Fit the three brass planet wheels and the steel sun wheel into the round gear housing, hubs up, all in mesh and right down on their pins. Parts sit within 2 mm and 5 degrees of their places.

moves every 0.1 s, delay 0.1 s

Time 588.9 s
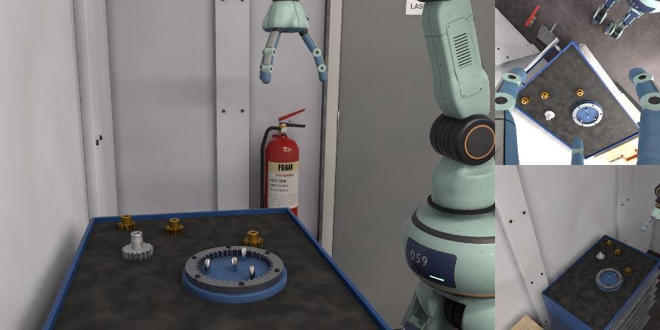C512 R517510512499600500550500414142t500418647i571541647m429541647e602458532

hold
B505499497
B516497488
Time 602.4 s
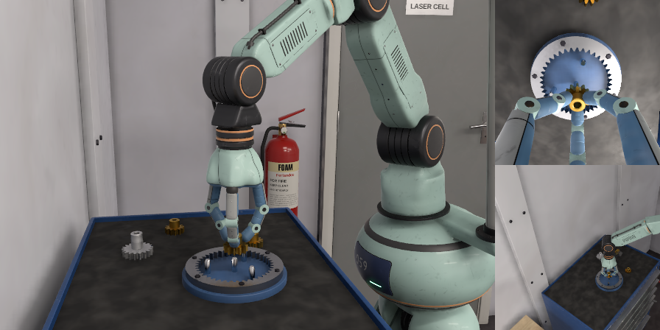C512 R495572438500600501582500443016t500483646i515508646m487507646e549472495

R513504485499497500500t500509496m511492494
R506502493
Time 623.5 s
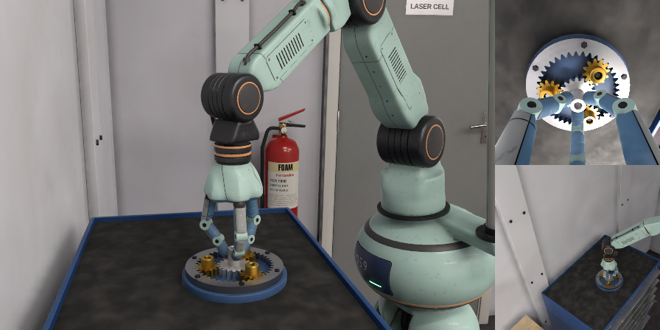C512 R493578441500600500597500475016t500485647i514509647m487508646e547474494

hold
Rt500507497i492494496m508495496
R500498500t500501500i499500500m501500500
R500493500t500498500i502501500m498501500
R500487500t500499500i500500499m499500500
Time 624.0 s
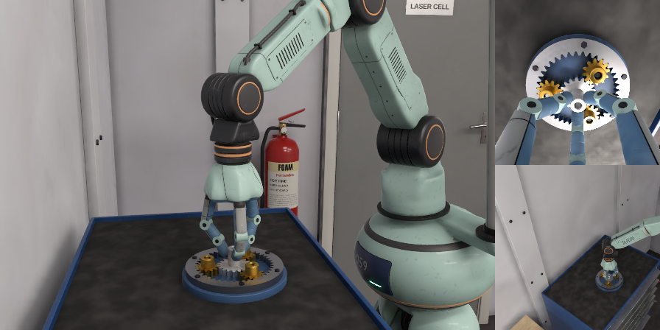C512 R493578441500600500597500475017t500484647i515509647m486508647e548474494

R502478501t500498499i501501499m498501499
R504471503t500499500i500500499m500500499
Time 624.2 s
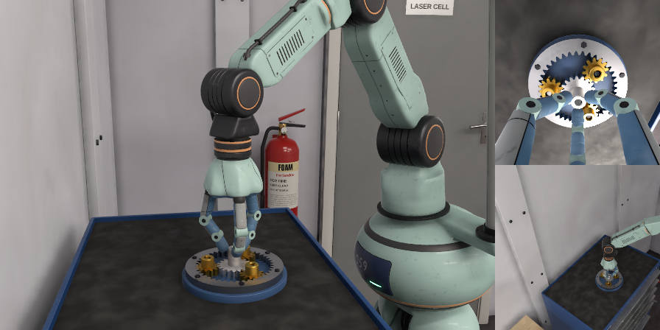C512 R492575441500600500597500475020t500483647i516510647m485509647e548473494

R509465509t500488500i511506500m490506500
R515464514t500477500i520511500m479512500
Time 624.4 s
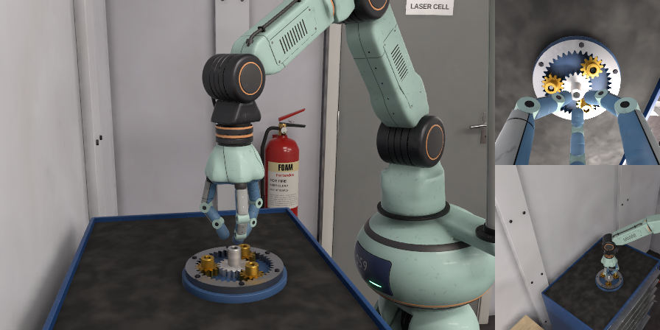C512 R493569441500600500597500475021t500482647i516510646m485509646e551471496

R519469517t500467500i529516501m470517501
R520476518t500470499i527515500m472516500
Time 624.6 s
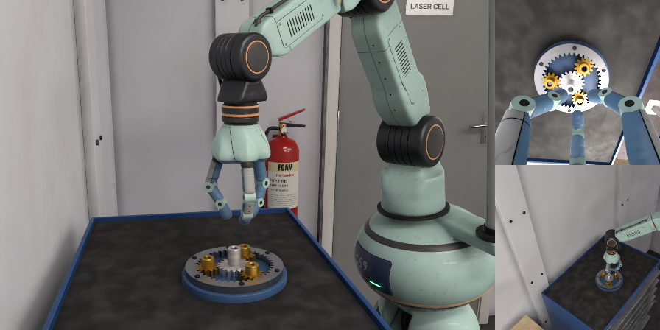C512 R496561444500600500597500475038t500472647i524514647m478513646e555467501

R516484514
R510490510i509505499
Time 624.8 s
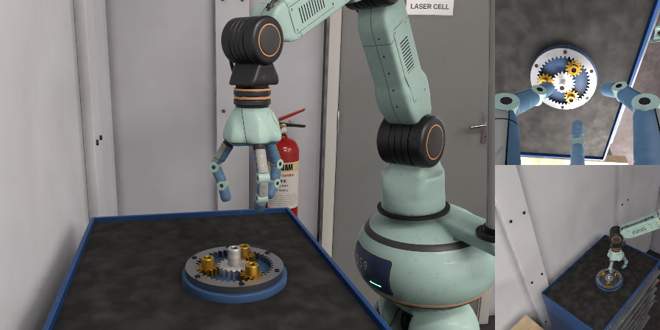C512 R501556448500600500597500475080t500451647i541524647m459524647e560463505

R505495505t500497500
R502499502500500500500
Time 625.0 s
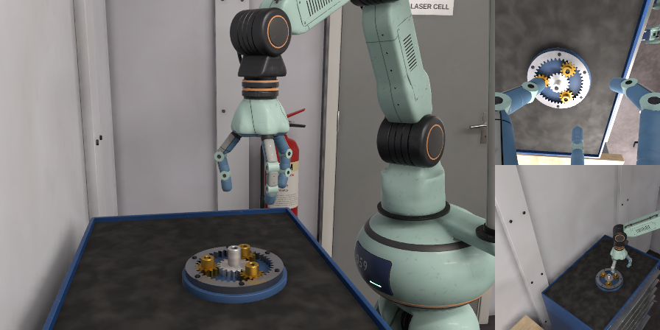C512 R504553450500600500597500475097t500443646i549528647m451528647e562462507

R500500500
hold
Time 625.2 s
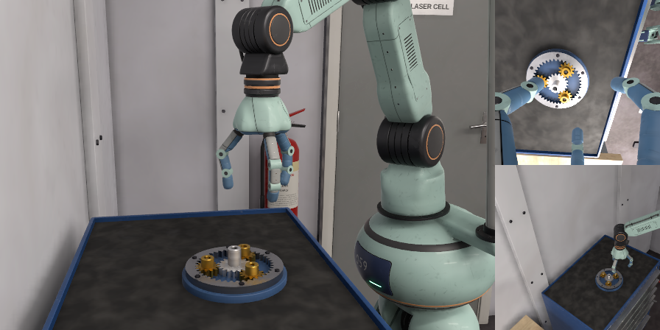C512 R504553451500600500597500475099t500442646i550529647m450529646e563461508

hold
hold
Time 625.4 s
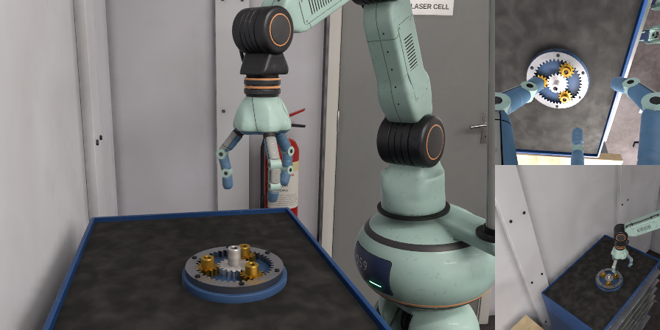C512 R504553451499600500597500475100t500442646i550529647m450529646e563461508

hold
hold
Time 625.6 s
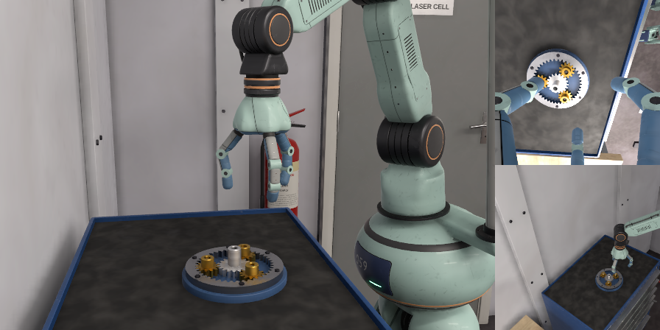C512 R504553451500600500597500475100t500442646i550529647m450529646e563461508

hold
hold
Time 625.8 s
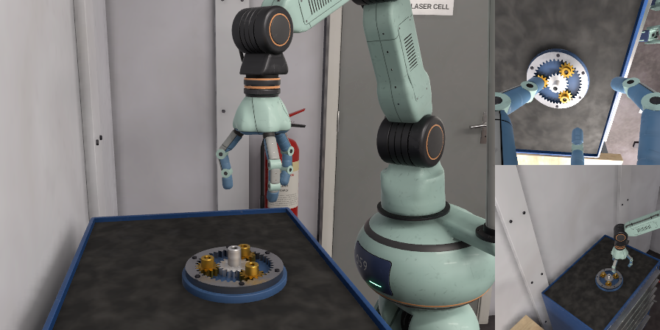C512 R504553451500600500597500475100t500442646i550529647m450529646e563461508

hold
hold
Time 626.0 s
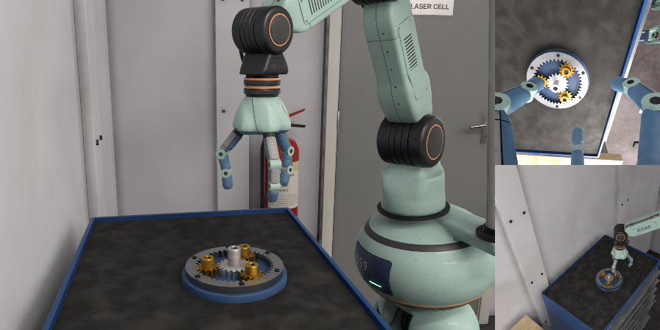C512 R504553451500600500597500475100t500442646i550529647m450529646e563461508

done
